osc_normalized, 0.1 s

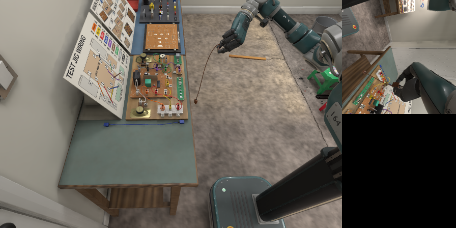R 260 -462 1031, 71 1 -70, 0 100 1, 3, tips 15 34 124, 16 59 125, 6 45 63, -10 42 56, -22 42 51. Base. Camera 482 216 1550, -3 -57 -82, -100 2 1

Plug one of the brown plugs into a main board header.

[0.004, -0.042, -0.040, 0.000, 0.000, 0.000, 0.99, 0.000, 0.000, 0.000, 0.000, 0.000, 0.000, 0.000, 0.000, 0.000, 0.000, 0.000, 0.000, 0.000, 0.000, 0.000, 0.000, 0.000, 0.000]
